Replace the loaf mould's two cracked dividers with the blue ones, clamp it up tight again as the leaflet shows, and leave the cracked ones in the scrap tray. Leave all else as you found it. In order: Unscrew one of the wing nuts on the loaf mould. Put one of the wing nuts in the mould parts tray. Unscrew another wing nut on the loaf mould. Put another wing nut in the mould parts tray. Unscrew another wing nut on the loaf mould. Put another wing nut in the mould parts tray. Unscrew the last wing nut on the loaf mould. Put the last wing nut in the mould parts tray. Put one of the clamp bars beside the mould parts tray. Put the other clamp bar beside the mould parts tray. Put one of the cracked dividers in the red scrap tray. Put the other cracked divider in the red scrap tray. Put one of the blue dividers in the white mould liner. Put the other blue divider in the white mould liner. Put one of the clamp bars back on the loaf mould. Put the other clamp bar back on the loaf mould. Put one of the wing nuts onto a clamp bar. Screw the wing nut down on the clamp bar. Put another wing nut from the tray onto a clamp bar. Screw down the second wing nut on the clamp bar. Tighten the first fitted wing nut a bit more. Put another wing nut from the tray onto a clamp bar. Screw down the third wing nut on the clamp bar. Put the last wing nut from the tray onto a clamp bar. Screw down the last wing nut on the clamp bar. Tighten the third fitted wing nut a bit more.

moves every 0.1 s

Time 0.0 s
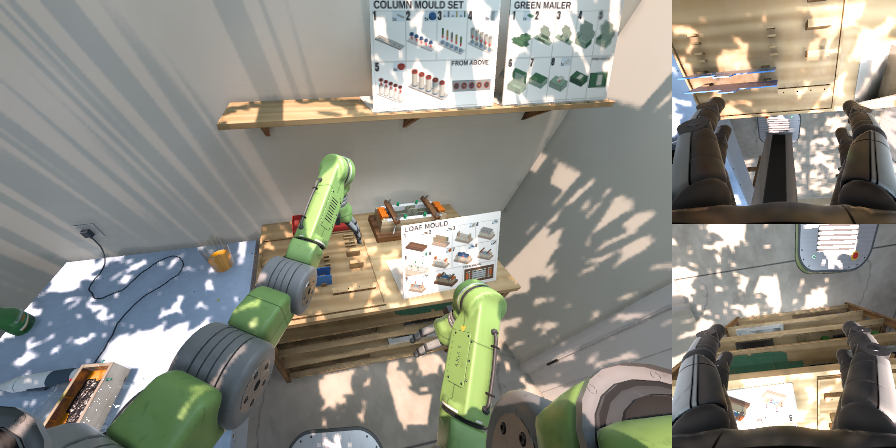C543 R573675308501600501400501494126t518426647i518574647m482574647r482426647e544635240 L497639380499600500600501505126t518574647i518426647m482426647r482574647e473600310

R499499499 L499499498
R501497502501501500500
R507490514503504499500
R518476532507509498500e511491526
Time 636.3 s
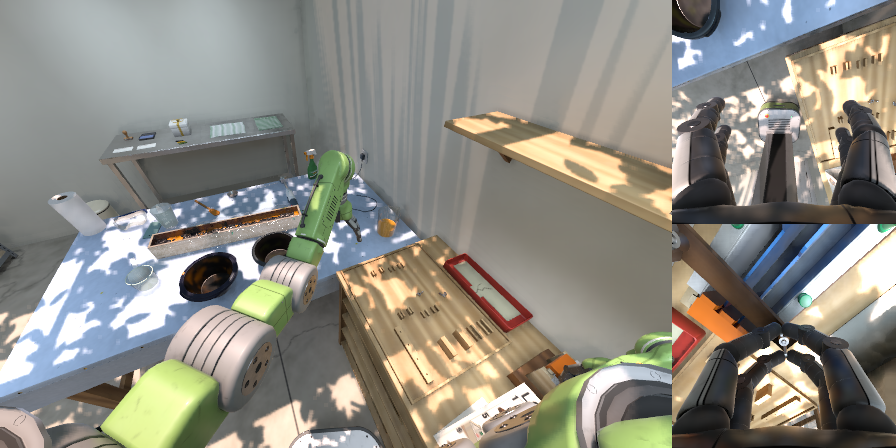C543 R644672279500600500468500405000t519490646i518505646m482510647r482494645e572623253 L496636380499600499600501505126t518574647i518426647m482426647r482574647e473600312

Rt500502499i500500499m500494498r500499500
R499499499500500500500
Rt500506498i500495498m500488495r500504498
Rt500508496i500492497m500485493r500510495
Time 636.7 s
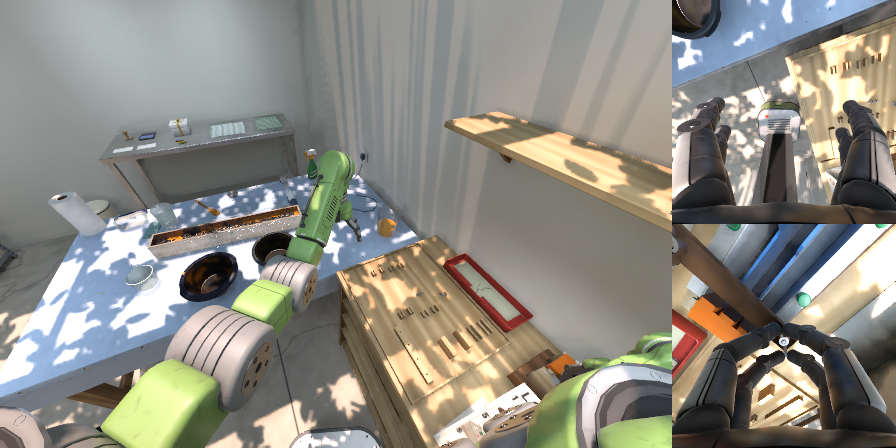C543 R644672279500600501466501406000t519490646i518506645m482510647r482494645e572623253 L496636380499600499600501505126t518574647i518426647m482426647r482574647e473600312

R499499500500504500500m500485493
R499499500500510500500r500509496
R499499499500515500500m500486494
R499499499501517500500
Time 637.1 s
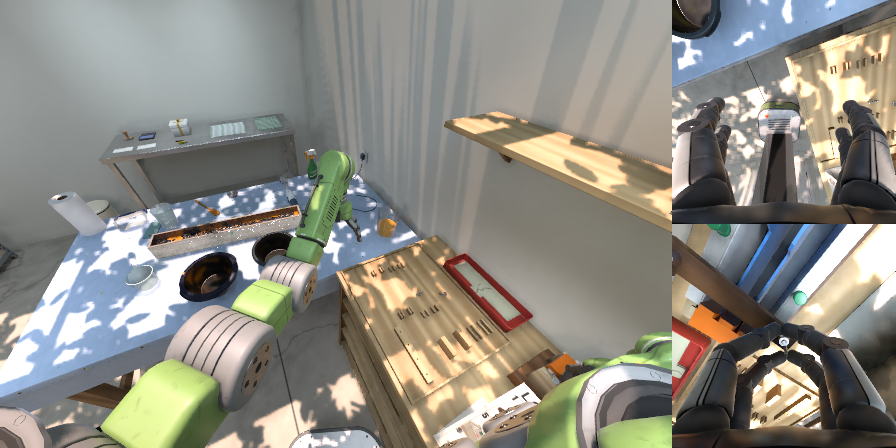C543 R644672279500600501455500410000t519490645i518504645m482510646r482495645e572624253 L496636380499600499600501505126t518574647i518426647m482426647r482574647e473600312

R499499500501518500500
R499498500500517499500
R499499500500513500500
R499499500500507500500
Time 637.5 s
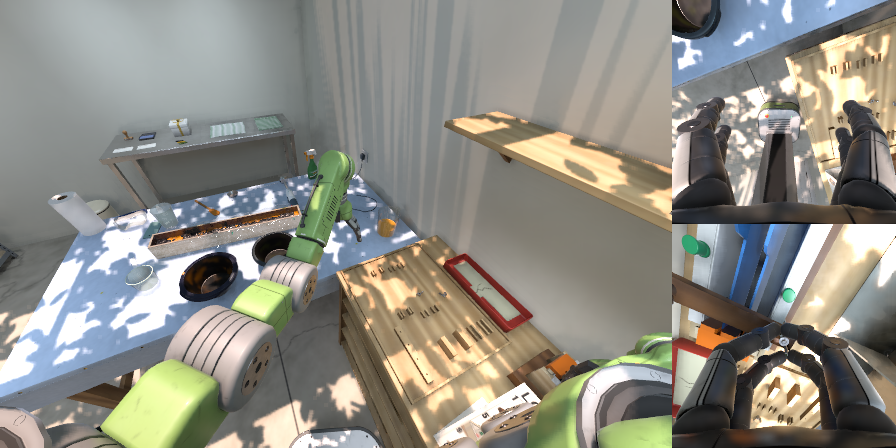C543 R644672279500600501437501423000t519490645i518504645m482510646r482496644e572625253 L496636380499600499600501505126t518574647i518426647m482426647r482574647e473600312

Rt500508497i500495498m500485493r500507497
hold
hold
R499499499500507500500
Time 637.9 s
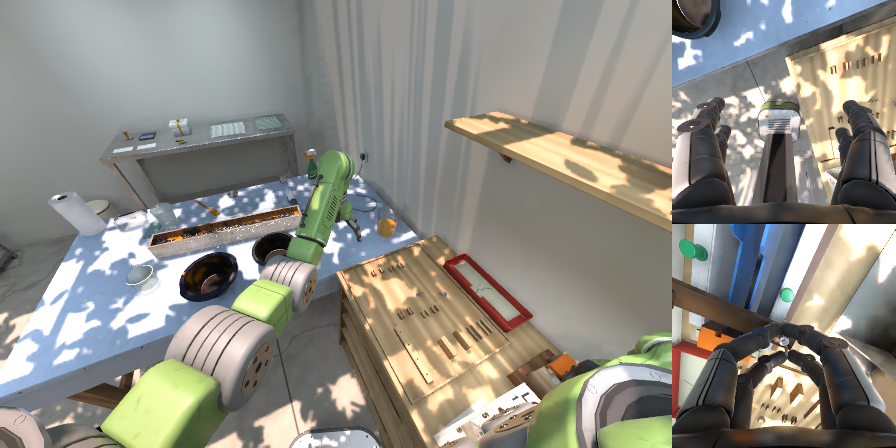C543 R644672279500600501435501424000t519490646i518504645m482510646r482496645e572625253 L496636380499600499600501505126t518574647i518426647m482426647r482574647e473600312

R499499499500514500500
R499499499500517500500t499507497i500496499r500505498
R499499500500517500500
R499499500500517500500i500498499m500486494r500504498
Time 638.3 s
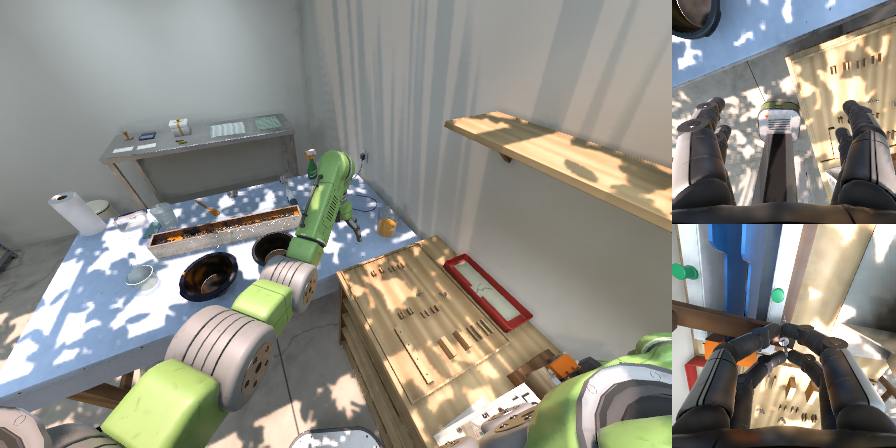C543 R644672279500600501420500440000t518490646i518504645m482510646r482496645e573626253 L496636380499600499600501505126t518574647i518426647m482426647r482574647e473600312

R499499500500516500500t500506497m500487494
R499499500500510500500i500499500r500503499
Rt500506498m500488495
Rt500508497i500497499m500485493r500505498
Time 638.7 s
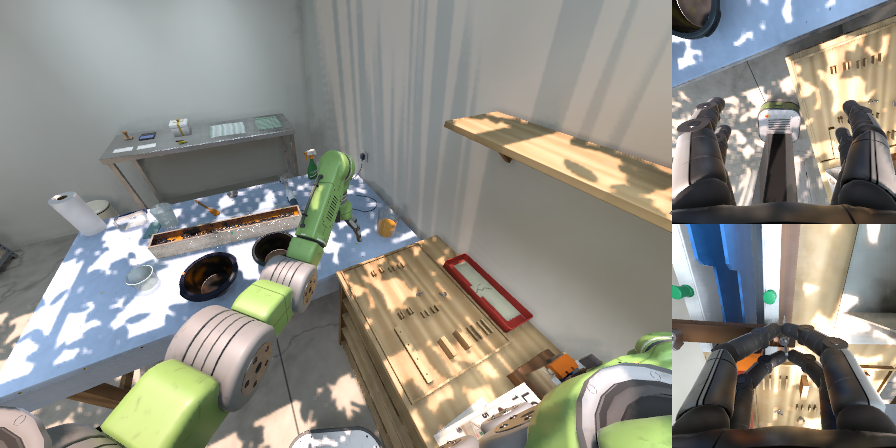C543 R644672279500600500412500452000t519489646i518505646m482511647r482496645e573627254 L496636380499600499600501505126t518574647i518426647m482426647r482574647e473600312

Rt500509496i500495497m500483492r500506497
R499499499501502499500t500507497i500497498m500486493r500504498
R499499499501508499500t499506497i500499499m500487494r500502499
R499498499500513500500
R499498500500516500500t499508496i500498499m500485493r500504498
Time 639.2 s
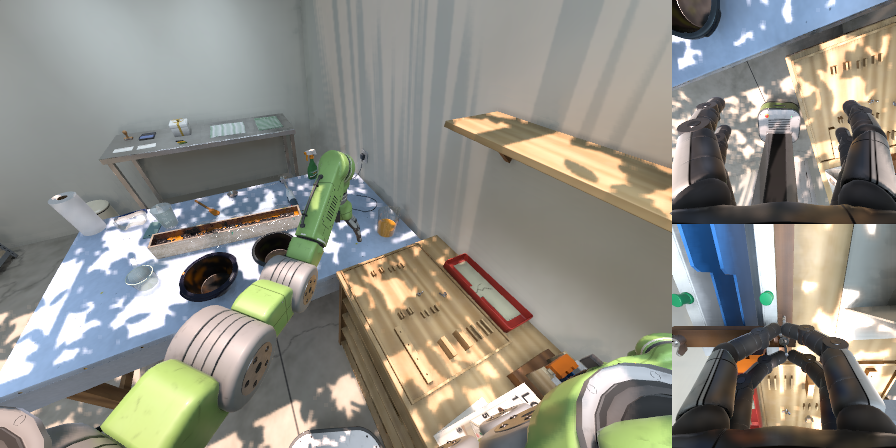C543 R644672279501600501408501461000t518489646i518504645m482511646r482496645e572627253 L496636380499600499600501505126t518574647i518426647m482426647r482574647e473600312

R499499500500516500500t500509496i500496498m500483492r500506497
R499498499500511500500t500510496
Ri500496499
Rr500505498
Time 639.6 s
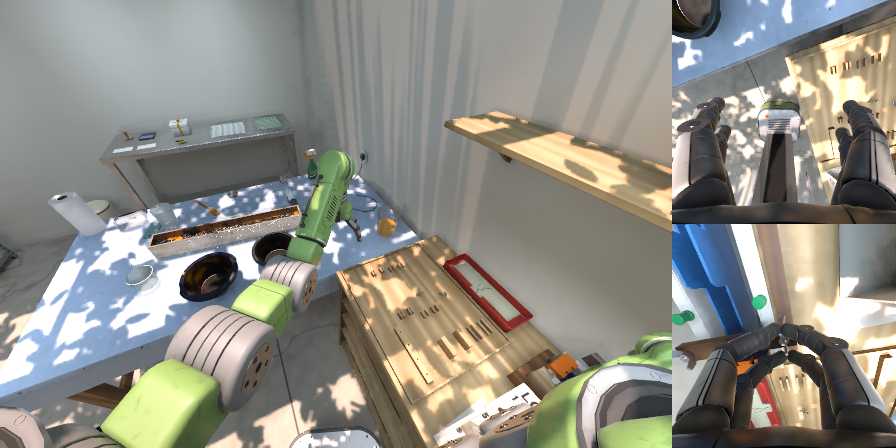C543 R644672279501600500403501475000t519490646i518504645m482511646r482496645e573628253 L496636380499600499600501505126t518574647i518426647m482426647r482574647e473600312

hold
R499499499500501500500
R499499500500507500500
R499499500500514500500t500508496i500499499m500485493r500504498
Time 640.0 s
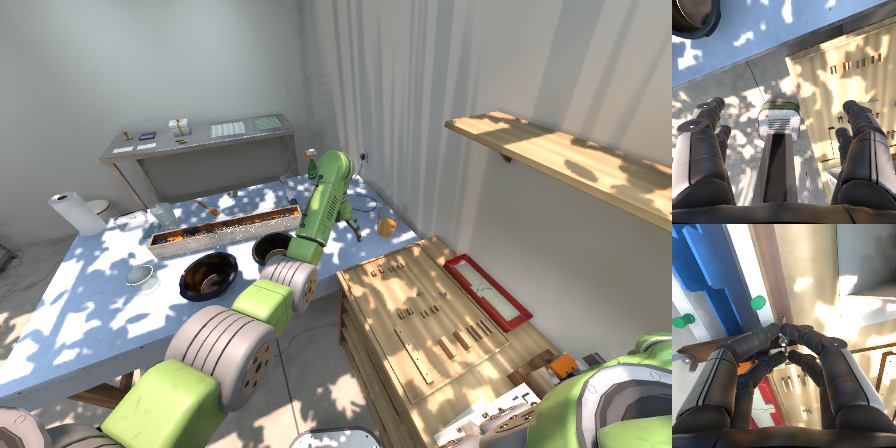C543 R644672279501600500402501481000t519489646i518504645m482511646r482496645e573628254 L496636380499600499600501505126t518574647i518426647m482426647r482574647e473600312

R499499499501517500500t500508497r500503499
R499499499501516500500m500486494
R499499499500511500500t499509496m500484493r500504499
Ri500498500
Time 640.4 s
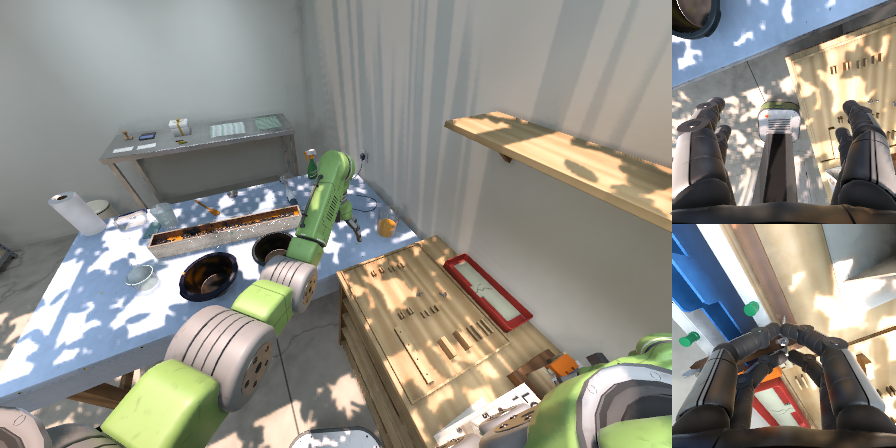C543 R644672279501600500400501499000t519489646i518504645m482511646r482496645e573629253 L496636380499600499600501505126t518574647i518426647m482426647r482574647e473600312

Rr500503499
Rt499508496i500499500m500485493
R499499500500500500500t500506497m500489495r500501499
R499499500500497500500t500502499i500500499m500496499r500501500
R499498500500493500500t500499500i500501500m500501500r500499500
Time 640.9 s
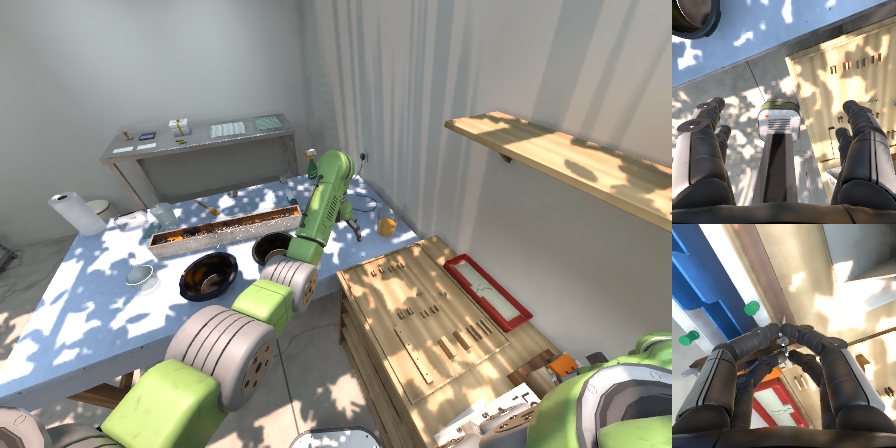C543 R644672279501600500400501496000t519489646i518504645m482511647r482496645e573629254 L496636380499600499600501505126t518574647i518426647m482426647r482574647e473600312

R499495499500491500500i500501500m500501500r500499500
R499491499500490500500t500498500i500502500m500502500r500498500
R500487499501490499500t500498500i500502500m500503500r500498500
R501486499501491500500t500494500i500508500m500506500r500493500
